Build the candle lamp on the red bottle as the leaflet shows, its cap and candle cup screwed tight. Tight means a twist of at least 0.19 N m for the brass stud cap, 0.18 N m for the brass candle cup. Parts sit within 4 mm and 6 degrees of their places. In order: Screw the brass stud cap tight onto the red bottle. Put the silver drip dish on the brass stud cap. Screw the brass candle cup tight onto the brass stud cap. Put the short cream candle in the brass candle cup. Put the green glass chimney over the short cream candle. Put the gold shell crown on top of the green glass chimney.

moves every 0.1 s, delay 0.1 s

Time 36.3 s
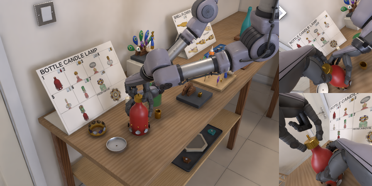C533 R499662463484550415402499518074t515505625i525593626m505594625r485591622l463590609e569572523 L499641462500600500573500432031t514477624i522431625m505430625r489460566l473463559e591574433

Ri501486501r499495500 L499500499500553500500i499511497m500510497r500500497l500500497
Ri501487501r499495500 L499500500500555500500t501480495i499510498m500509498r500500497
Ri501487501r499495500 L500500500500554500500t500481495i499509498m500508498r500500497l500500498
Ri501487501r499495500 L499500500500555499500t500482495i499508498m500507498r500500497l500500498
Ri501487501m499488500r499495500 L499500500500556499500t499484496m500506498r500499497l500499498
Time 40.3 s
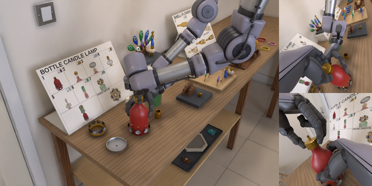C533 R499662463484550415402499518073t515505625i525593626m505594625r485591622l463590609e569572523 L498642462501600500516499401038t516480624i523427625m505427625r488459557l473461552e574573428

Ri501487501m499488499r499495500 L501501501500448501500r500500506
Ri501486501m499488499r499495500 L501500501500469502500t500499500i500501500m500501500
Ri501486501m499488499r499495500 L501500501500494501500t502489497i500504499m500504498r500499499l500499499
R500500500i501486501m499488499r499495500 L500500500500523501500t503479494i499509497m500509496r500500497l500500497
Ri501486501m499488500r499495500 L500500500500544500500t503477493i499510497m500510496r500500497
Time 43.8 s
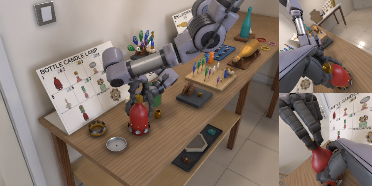C533 R499662463484550415402500518074t515505625i525593626m505593625r485591622l463590609e569572523 L498642462500600501430501428030t516476624i522431625m505431625r489460560l473462555e549564431

Ri501486501m499489499r498495500 L502500500500447500500t500501500i500500499
Ri501487501m499488500r498495500 L501500500500445500500t500502500i500498500m500497500
Ri501487501m499488500r498495500 L501501501500445500500t500503500i500496500m500496500
Ri501487501m499488500r498495500 L501501501500445501500t499499501i500497501m500502500r500500506l500500504
Ri501487501m499488499r498495500 L501500501500444501500t499495501m500505500
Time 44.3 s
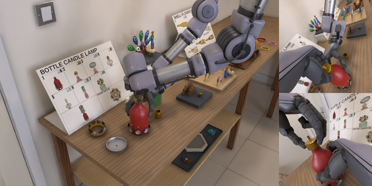C533 R499662463484550415402499518073t515505625i525593626m505593625r485591622l463590609e569572523 L498642462501600500515499401036t516479624i523428625m505428625r489460560l473462555e573573428

Ri502487501m499488499r498495500 L501500501500448501500t500495500m500505500
Ri501487501m499488499r498495501 L500499501500470501500t501494498i500503499m500502499
Ri502487500m499489499r498495501 L500500501500494501500t502483495i499509498m500507497r500500498l500500498
Ri501486500m499488499r498495500 L499500500500523501500t502478494i499511498m500511496r500500497
Ri501487501m499488499r498496500 L500500500500544500500t501487497i500504499m500507497r500500497l500500497
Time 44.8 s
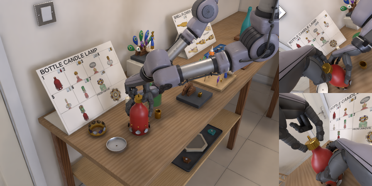C533 R499662463484550415402499518074t515505625i525593626m505593625r485591622l463590609e569572523 L499642462501600500573500431030t515475624i523430625m505431625r489460565l473462559e590574433

Ri502487501m499488499r498496500 L499500499500553500500t501486496i500504499m500508497r500500497
Ri502487501m499489499r498495500 L499500500500556500500t501484496i500505499m500509497r500500497l500500498
Ri502487501m499489499r498495500 L499500500500555500500t501481495i500506499r500500497l500500498
Ri502487501m499488499r498495500 L499500500501555499500t501480494i499507498m500510496r500499497l500500498
Ri502487501m499488500r498495500 L499500501500556499500t501479494i499508498m500511496r500499497l500499498
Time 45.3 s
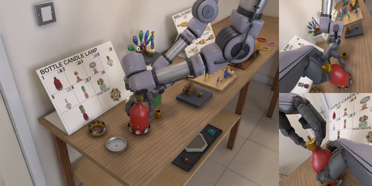C533 R499662463484550415402499518074t515505625i525593626m505593625r485591622l463590609e569572523 L498642462499600499490499401028t515474624i523430624m505431625r489460560l473462555e567571428

Ri502486501m499489500r498495500 L499500501500551499500t501485496i500506499m500508497
Ri502487501m499489500r498495501 L500499501500532499500t500495499i500502500m500503499r500501501l500500501
Ri502486501m499488499r498495501 L500499500500506499500t500501500i500499500m500499500r500501502
Ri502487501m499489499r498495500 L501500500500478500500
Ri502487501m499489499r498496500 L500500500500456500500t499500500i500499500m500499500
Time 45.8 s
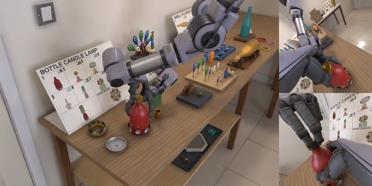C533 R499662463484550415402500518074t515505625i525593626m505593625r485591622l463590609e569572523 L498642462500600500431500428030t516475624i523430625m505431625r489460559l473462554e549564431

Ri502487501m499489499r498496500 L502501500500446500500t500501500m500499500
Ri502487501m499489500r498495500 L502501500500446500500t501502500i500497500m500497500
Ri502487501m499489500r498495500 L502500501500445500500t501503500i500496500m500497500
Ri502487501m499489499r498495500 L501500501500444500500i500497500
Ri502487501m499489499r498495500 L501500501500444501500i500501500
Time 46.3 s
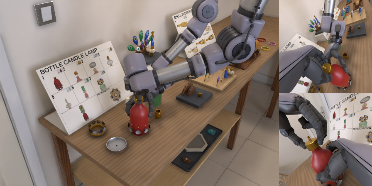C533 R499662463484550415402499518074t515505625i525593626m505593625r485590622l463590609e569572523 L498642462501600500515500401037t516478624i523426625m505427625r489460559l473462554e573573428

Ri502487501m499489499r498495500 L500500501500449501500t500502500i500501500m500498500r500500503l500501502
Ri502487501m499489500r498495500 L500500501500468501500t499502500r500500505l500501504
Ri502487501m499489500r498495500 L500500500500489501500i500499500r500500505
Ri502487501m499489499r498495500 Ll500500503
Ri502487501m499489499r498495500 Lt500501500r500500502
